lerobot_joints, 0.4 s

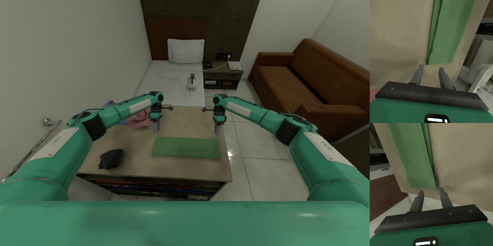R joints 65 27 -81 65 91 -102 -49, 590 -204 860, -53 3 -85, 85 -5 -53, 40. L joints 67 21 -84 57 90 -104 -57, 613 182 861, -54 4 -84, -84 5 54, 40. Torso joints 719. Base. Head 0 50. Camera 134 0 1505, 64 0 -77, 0 -100 0
{"right_j1.pos": 64.5, "right_j2.pos": 27.4, "right_j3.pos": -81.1, "right_j4.pos": 65.0, "right_j5.pos": 91.4, "right_j6.pos": -102.1, "right_j7.pos": -49.1, "right_grip.pos": 36, "left_j1.pos": 66.9, "left_j2.pos": 20.7, "left_j3.pos": -83.6, "left_j4.pos": 56.7, "left_j5.pos": 89.9, "left_j6.pos": -104.1, "left_j7.pos": -56.6, "left_grip.pos": 36, "t1.pos": 719.0, "forward.pos": 0.0, "left.pos": 0.0, "turn_left.pos": 0.0, "pan.pos": 0.0, "tilt.pos": 50.0}

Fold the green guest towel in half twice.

{"right_j1.pos": 66.5, "right_j2.pos": 31.1, "right_j3.pos": -82.1, "right_j4.pos": 73.6, "right_j5.pos": 89.4, "right_j6.pos": -97.6, "right_j7.pos": -44.6, "right_grip.pos": 36, "left_j1.pos": 68.6, "left_j2.pos": 25.2, "left_j3.pos": -84.0, "left_j4.pos": 66.3, "left_j5.pos": 88.5, "left_j6.pos": -99.4, "left_j7.pos": -52.3, "left_grip.pos": 36, "t1.pos": 719.0, "forward.pos": 0.0, "left.pos": 0.1, "turn_left.pos": 0.0, "pan.pos": 0.0, "tilt.pos": 49.9}
